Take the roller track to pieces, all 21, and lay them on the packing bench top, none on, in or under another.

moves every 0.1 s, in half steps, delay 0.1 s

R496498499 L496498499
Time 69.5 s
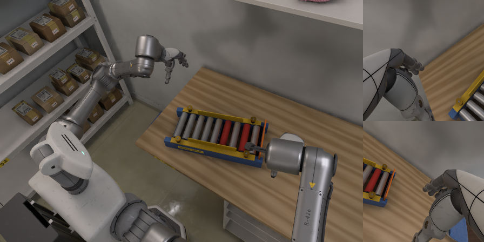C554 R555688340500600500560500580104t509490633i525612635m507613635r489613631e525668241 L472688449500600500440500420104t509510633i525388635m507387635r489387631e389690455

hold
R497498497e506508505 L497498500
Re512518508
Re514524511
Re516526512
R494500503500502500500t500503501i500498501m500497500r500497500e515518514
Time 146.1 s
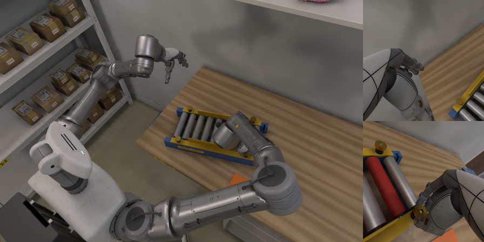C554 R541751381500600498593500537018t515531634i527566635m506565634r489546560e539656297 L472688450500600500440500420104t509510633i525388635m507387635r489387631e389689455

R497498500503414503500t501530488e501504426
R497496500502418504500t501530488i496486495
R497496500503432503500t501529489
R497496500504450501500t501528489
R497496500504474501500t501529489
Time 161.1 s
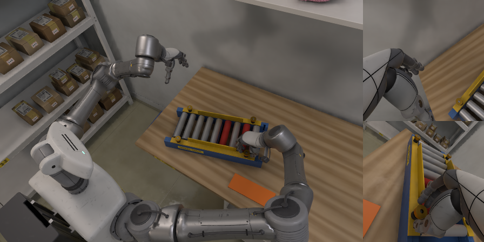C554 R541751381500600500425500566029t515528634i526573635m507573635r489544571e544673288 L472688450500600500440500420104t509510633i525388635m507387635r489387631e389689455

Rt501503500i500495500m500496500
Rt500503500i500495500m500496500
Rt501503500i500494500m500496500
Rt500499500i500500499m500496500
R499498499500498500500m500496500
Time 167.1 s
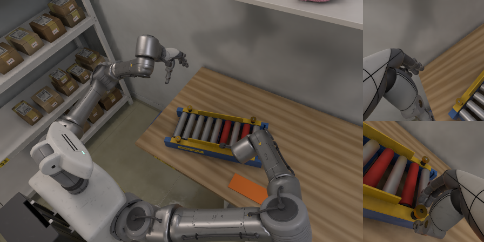C554 R541751381499600500564501577037t514524634i526577635m507577635r489544571e539657286 L472688449500600500440500420104t509510633i525388635m507387635r489387631e389689455

R497496500500598497500e498490592
R497496500500600497500
R497496500499598499500
R496498499499598499500e490506604
R497498500497600497500
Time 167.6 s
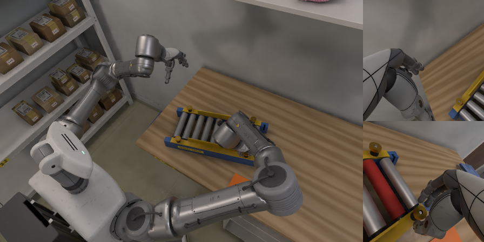C554 R541751381499600501600501508037t514524634i526577635m507577635r489544571e539656303 L472688450500600500440500420104t509510633i525388635m507387635r489387631e389689455

R497498500496598499500
R496500499497598500500
R496500499497598500500e489530567
R496498499497598500500
R497498500499598499500
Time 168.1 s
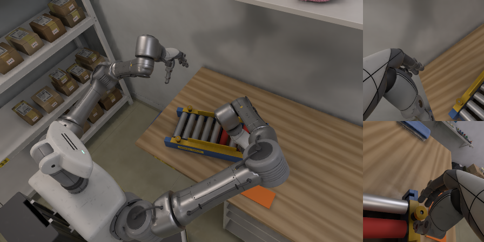C554 R541751381500600500568500427037t514524634i526577635m507577635r489544571e536661323 L472688450500600500440500420104t509510633i525388635m507387635r489387631e389689455

R497498500500598500500
R496500499500598500500
R497498497500598500500
R497498497501598501500e507536501
R499500499501598501500
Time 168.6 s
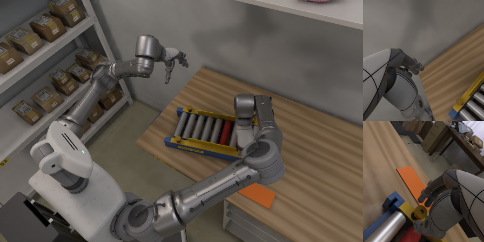C554 R541750381501600500485500401037t514524634i526577635m507577635r489544571e537670329 L472688450500600500440500420104t509510633i525388635m507387635r489387631e389689455

R499500499501598501500
R499498499501598501500
R498498496501598501500
R497498497501598501500e518512443
R497498500501598501500
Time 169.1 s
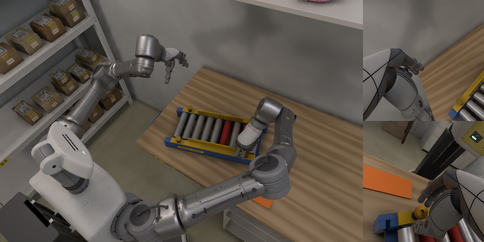C554 R541751381501600499413500450037t514524634i526577635m507577635r489544571e541677320 L472688450500600500440500420104t509510633i525388635m507387635r489387631e389690455

R497498500501600501500
R499498499503600500500
R499498499503598500500
R499496499503594500500
R497496500504578501500m500501501
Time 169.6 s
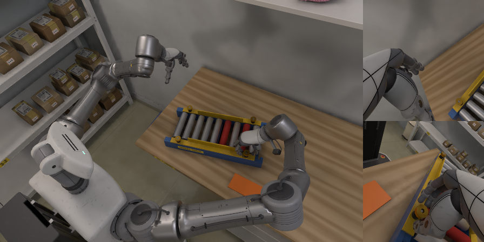C554 R541751381500600498410501544037t514524634i526577635m507577635r489544571e544675295 L472688449500600500440500420104t509510633i525388635m507387635r489387631e389690455

R497498500504558501500e497486451
R497498500503532500500
hold
hold
hold
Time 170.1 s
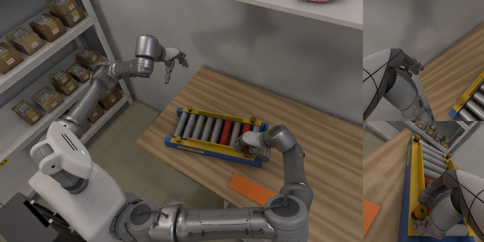C554 R541751381500600499425500566037t514524634i526577635m507578636r489544571e544673288 L472688450500600500440500420104t509510633i525388635m507387635r489387631e389689456

Ri500499501m500498500
Rt501504501i500496501m500495500
Ri500495500m500494500
Rt501504500i500493499m500494499
Rt501505500i500493500m500494500
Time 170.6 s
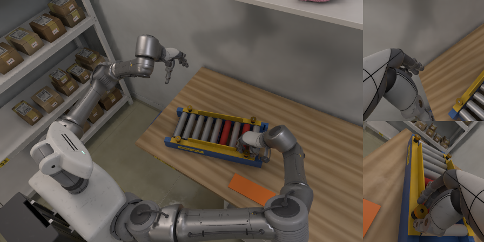C554 R541751381500600500425500566028t515528634i526572636m507572636r489544571e544673288 L472688450500600500440500420104t509510633i525388635m507387635r489387631e389689455

Rt501505500m500495500
Rt500501500i499500500m499500500
Rt501511497i499494498m500496498r500500499
Rt502522492i498488495m500490495r500500497
Rt503530488i498483494m500486493
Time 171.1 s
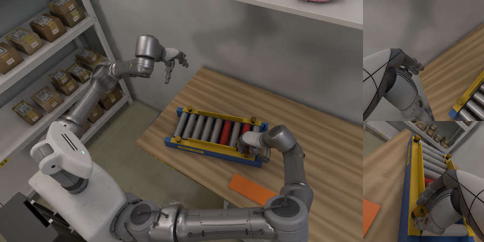C554 R541751381500600500425500566021t515531634i526569636m507568635r489544571e544673288 L472688450500600500440500420104t509510633i525388635m507387635r489387631e389689455

R496496499500498500500t503528489m499487494r500500497
R496496499500484500500t503528489i497482494m499487495r500500497 L496498499
R496498499500464500500t502525491i496484495m499489496r500500497
R496498499500440500500t502528489i496482493m500488495r500500497
R496498499500424500500t502528489r500501497
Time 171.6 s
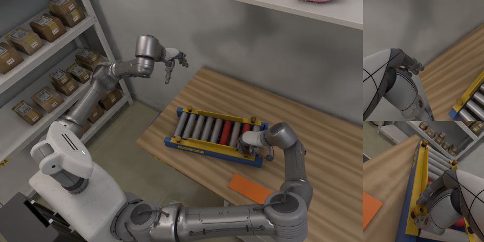C554 R541751381500600500414500552019t516533634i526568636m506566634r489544565e544674291 L472688449500600500440500420104t509510633i525388635m507387635r489387631e389689456

R496498499499416499500t502528489r500501497
R496498499499414499500t502528489i497482494r500501497
R497498497499416499500t502529489
R497498497499416499500t502529489r500501499e484502584
R497498497499416499500t502528489m499488495r499502499
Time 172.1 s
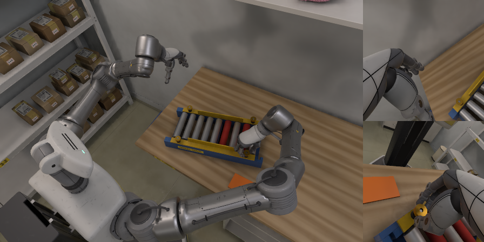C554 R541751381499600501405500470018t516533634i526568636m507566634r489545561e543678314 L472688450500600500440500420104t509510633i525388635m507387635r489387631e389689455

R498498496497414497500t502528489
R500498497497414497500t502529489
R500498497499416499500t502529489
R500498497499416499500t502529489
R501500496500416497500t502529489e483476536
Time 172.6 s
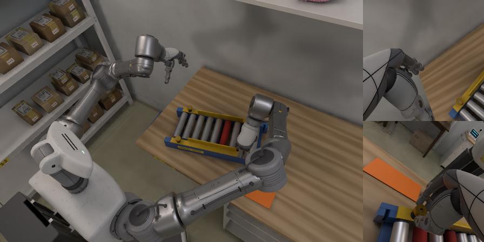C554 R541751381499600501447500415018t516532634i526568636m506566634r488547560e539676325 L472688450500600500440500420104t509510633i525388635m507387635r489387631e389689455

R503498497500414497500t502529489m500489496
R503498497499414499500t502529489
R503498497499416499500t502529489
R503498497501416499500t502529489m500489495
R503498497501416499500t502529489
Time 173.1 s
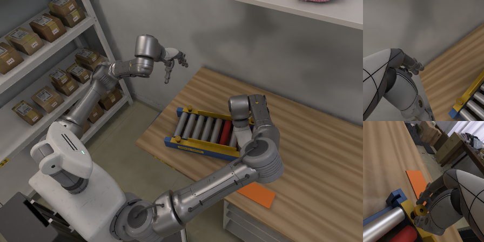C554 R541751381500600500530500405018t516532634i526567636m506565635r488547560e536667328 L472688450500600500440500420104t509510633i525388635m507387635r489387631e389690455

R501498499501416499500t502529488e498468484
R503498500501414499500t502530489m500490496
R503498500501414499500t502530489
R503498500501416501500t502530489i497484494
R501498501501416501500t502531488m500491496
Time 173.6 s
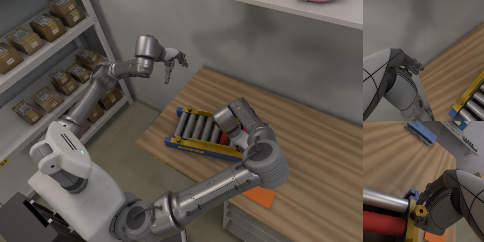C554 R541751380500600499589500454018t515531634i526567635m506564634r488547560e537659320 L472688450500600500440500420104t509510633i525388635m507387635r489387631e389689455

R500498503503414500500t502531488
R500498503503414500500t502531488e508486433
R500498503503414500500t501531488
R499498501501414501500t501531488
R499496501503416503500t501531488
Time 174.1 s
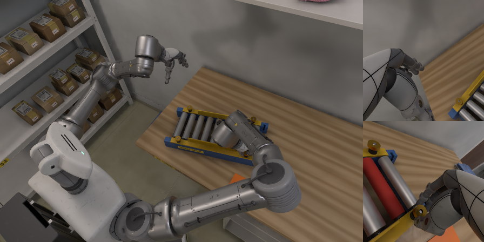C554 R541751380501600499597500522018t515531634i526566635m507564634r488547560e539656306 L472688449500600500440500420104t509510633i525388635m507387635r489387631e389690455

R499496501503414503500t501531488e502502419
R496496502503414503500t501531488m499492496
R496496502503418503500t501531488
R496496502504432504500t501530488
R496494502506450503500t501530489i497483494
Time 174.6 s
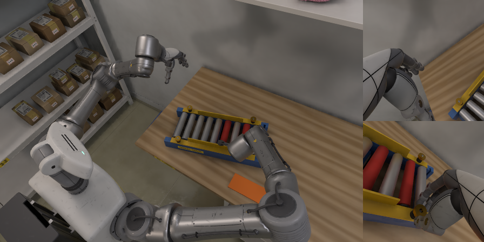C554 R542751381501600498555501583018t516532634i526567636m506564634r488547560e539657286 L472688450500600500440500420104t509510633i525388635m507387635r489387631e389690455

R496494502504472501500t501529489
Rt501529489
R496496502503500503500t501529489i496482493
Rt500529489
Rt500529489
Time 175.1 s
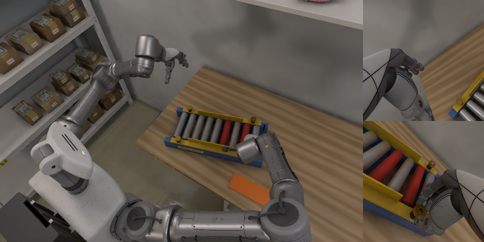C554 R542751381500600499540500592018t516532634i526568636m506564634r488547560e539659281 L472688450500600500440500420104t509510633i525388635m507387635r489387631e389690455

Rt500529489
Rt500529489m501492497
R497494500t500529489
R497492500t499526491i498484494m500494498
Rt499523492i498485495m500495498
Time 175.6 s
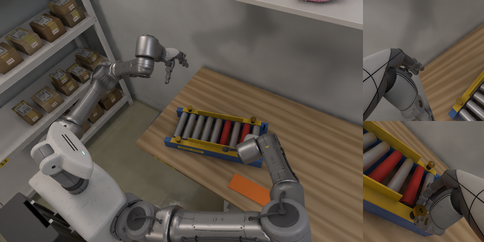C554 R542750381500600500540500592018t516532634i526568636m507565635r488547560e539659281 L472688449500600500440500420104t509510633i525388635m507387635r489387631e389690455

R494494500t498520493i498487495m500496498
R496492499t498520493
Rt498522493i497486495m500494498
R497494500t499523493i497485495
Rt498523492m500493497
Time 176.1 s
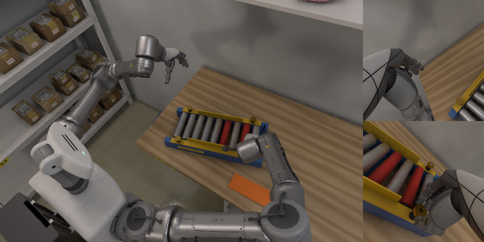C554 R541749381500600500540500592019t516532634i526568635m507566635r488547560e539658280 L472688449500600500440500420104t509510633i525388635m507387635r489387631e389690455

Rt498523492
Rt498520493i497486495m500495498
Rt498520493
Rt498520493
R494496500t498520493
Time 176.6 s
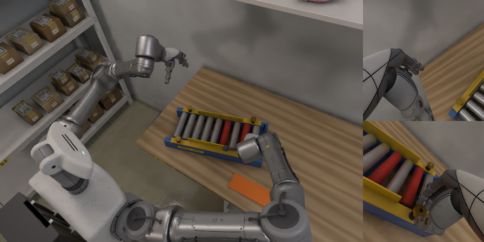C554 R542749381500600500540500592019t516532634i526568635m507565635r488547560e539658280 L472688450500600500440500420104t509510633i525388635m507387635r489387631e389690455

R496494499t498520493
R497492500t498520493e499494507
R496486499t498520493
R493482499t498520493
R486478492500506500500t498520494
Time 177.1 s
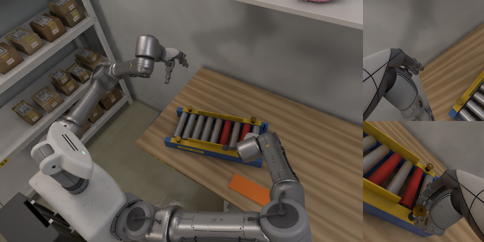C554 R541747381500600500540500592019t516532633i526568635m507565635r488547560e538657280 L472688450500600500440500420104t509510633i525388635m507387635r489387631e389690455

R473480485500514500500t498520494
R451484473500522500500t498520494
R434490465499530499500t498523492i497485495m500494498
R425494460499536499500t499526491i497483494m499492497
R422496457497538500500t499529489i497482493m499491496
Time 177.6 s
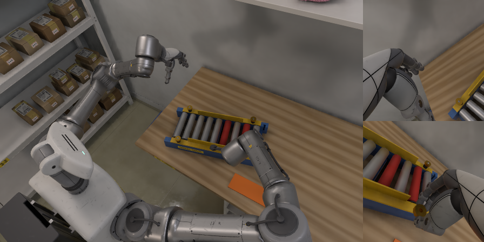C554 R529744374500600501559500581018t516532634i526568635m507565635r488547560e537654278 L472688449500600500440500420104t509510633i525388635m507387635r489387631e389690455

R420500457499536501500t499529489e500482538
R421502458499536499500t499528489
R430508461499534499500t499528489
R440522465497528500500t499528489i496481493
R460546476497518500500t499528489
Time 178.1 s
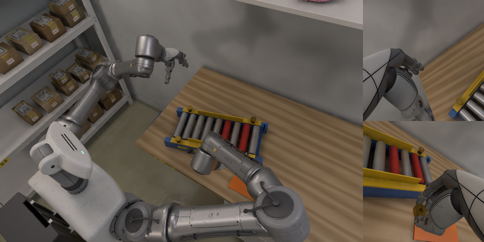C554 R510746363500600501581500559017t516533633i527568635m506565634r488547560e537652289 L472688450500600500440500420104t509510633i525388635m507387635r489387631e389689455

R477566487497510500500t499528489
R489580495t499528489e515544569
R494580500t499528490
R496564502t499528490i495481493
R496544499t499528490
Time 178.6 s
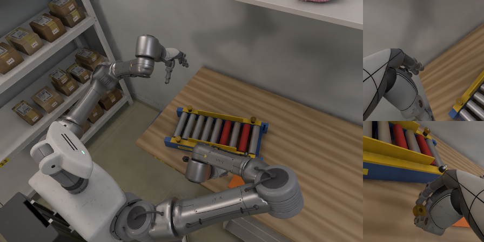C554 R508764362499600500583501555017t516533634i527568635m506565634r488547560e540660303 L472688450500600500440500420104t509510633i525388635m507387635r489387631e389689455

R496528496t499528489
R497516497t499528489
R497508500t499528489
R497504500t498528489
Rt498528489
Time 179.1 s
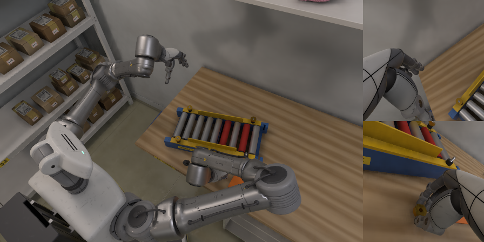C554 R507770362500600500583500555018t516533634i526568636m506565634r488547560e542666307 L472688449500600500440500420104t509510633i525388635m507387635r489387631e389689455

Rt498528489
Rt498528489
Rt498528489
Rt498521493i498485495m500494498
Rt499507498i499495498m500498499
Rt500499500i500501500m500501500
hold
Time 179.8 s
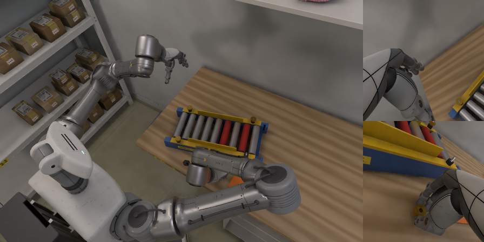C554 R507770362500600500583500555020t515531634i526569636m506566635r488547560e542667308 L472688450500600500440500420104t509510633i525388635m507387635r489387631e389689455

Ri500501500
Rt500500499m500501500
Rt500498500i499503500m500503500
Rt499494500i499506500m500508500r500499503
Rm500508500r501497506
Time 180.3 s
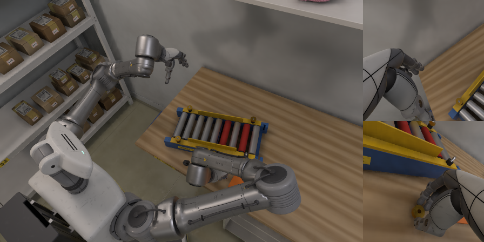C554 R507770362500600500583500555028t515528634i525574636m506570635r488546561e542667308 L472688450500600500440500420104t509510633i525388635m507387635r489387631e389689455

Rm500506500r501497507
Rr500498507
hold
Rr500500503
hold
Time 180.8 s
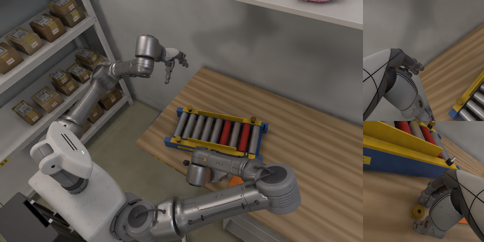C554 R507770362500600500583500555036t514524634i525577636m506576635r489543571e542667308 L472688450500600500440500420104t509510633i525388635m507387635r489387631e389689455

hold
R499492499
R499484499
R497472500
R497458500
R497442503
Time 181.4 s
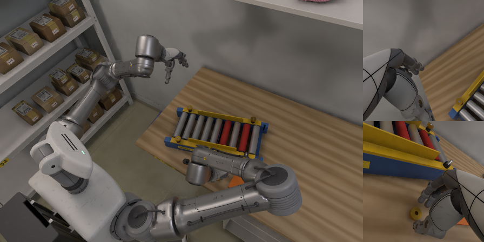C554 R507765362500600500583500555036t514524634i525577636m506576635r489543571e541663305 L472688450500600500440500420104t509510633i525388635m507387635r489387631e389689455

R500430506e485448469
R510420512500498500500
R525422518500496500500
R545442526500488500500
R565466534500482500500
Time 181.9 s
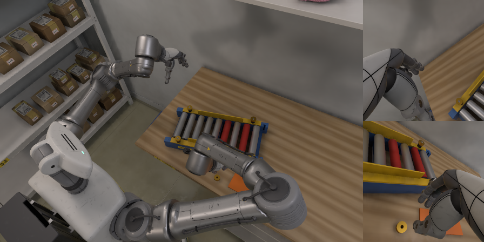C554 R511748365500600500582500557036t514524634i525577636m506576635r489543571e538652295 L472688450500600500440500420104t509510633i525388635m507387635r489387631e389689455

R579486544500478500500
R586496551500476500500
R588498550501474499500e503508489
R583498543503476500500
R563504532503482500500
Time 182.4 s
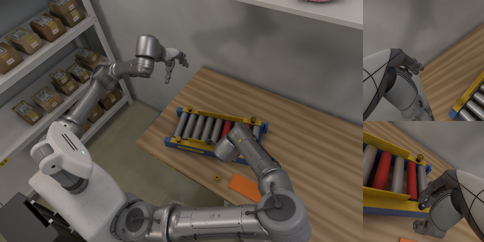C554 R535745378499600499566501575036t514524634i525577636m506576635r489543571e537653284 L472688450500600500440500420104t509510633i525388635m507387635r489387631e389689455

R543512521501488499500
R521514509501492499500
R506512503
R499506499
hold
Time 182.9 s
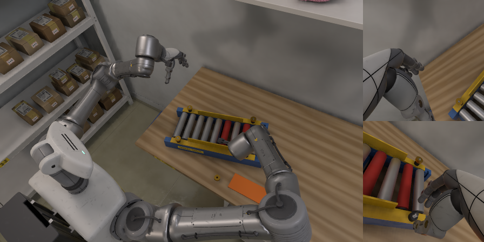C554 R541748381500600500562501579036t514524634i525577636m506576635r489543571e538655285 L472688450500600500440500420104t509510633i525388635m507387635r489387631e389689455

hold
hold
R499502499t500502501i500498500m500499501
R497508497t500507499i500495499m500497499
R497514497t500501500i500498500m500499500
R497520497t500499500
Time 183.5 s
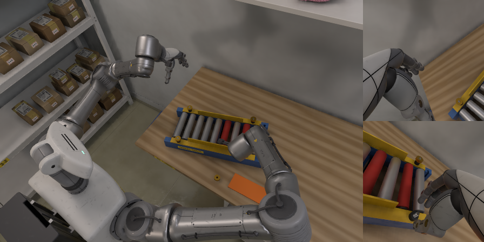C554 R541749381500600500562500579029t515528634i525573635m506574635r489543571e539656285 L472688450500600500440500420104t509510633i525388635m507387635r489387631e389689455

R499522499
R497522500
R497516500
R496510499
hold
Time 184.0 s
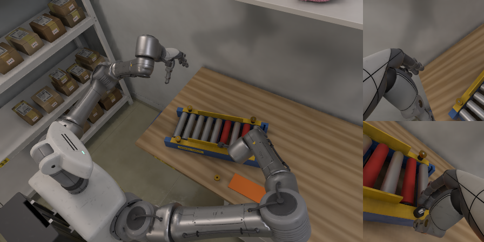C554 R541755381500600500562501579032t515526634i525574636m506575635r489543571e540658287 L472688450500600500440500420104t509510633i525388635m507387635r489387631e389689455

hold
Rm501501501
hold
Rt500501500i500497500m500500501
Rt501504501i500494500m500496501
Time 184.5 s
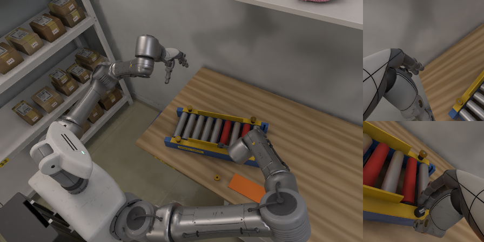C554 R541755381500600500562500579032t515526634i525574636m507574635r489543571e540659287 L472688449500600500440500420104t509510633i525388635m507387635r489387631e389689455

Rt501504500i500494499
Rt501505500i500494500m500495500
Rt501505500i500495500m500495500
Ri500495500m500495500
R497498500t501504500i500494500m500495500
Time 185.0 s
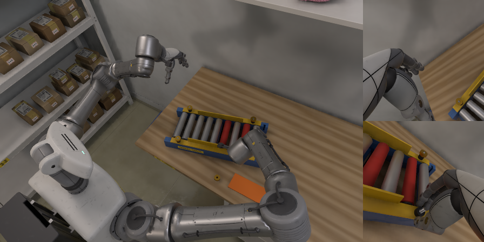C554 R541755381500600500562500579018t516532634i525566636m507568635r489543571e540659287 L472688450500600500440500420104t509510633i525388635m507387635r489387631e389689455

Rt500500499i500499500m500495500
Rm500495500
Rt501505499i500496499m500499499
Rt501512498i499493498m500498498r500500498
Rt502515496i499491497m499496497r500500497
